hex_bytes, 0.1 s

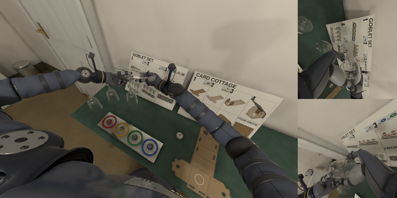R -48 399 470, -98 10 19, 21 33 92, 67, tips 15 6 125, 24 89 126, 6 89 125, -10 40 59, -21 39 54. L -100 395 479, 100 -2 9, 4 -83 -55, 64, tips 16 -7 124, 24 -85 126, 6 -85 126, -10 -43 56, -22 -42 51. Base. Head 20 51. Camera 672, 0 78 62, 100 0 0

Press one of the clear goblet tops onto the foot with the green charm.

7EB8007BA80080080073A7FA7E080C80181380080081380080180B7EC7FC8067F47FC7FE7678008008004677FF8148008007E88008007EB800800800800800800800800800800800800
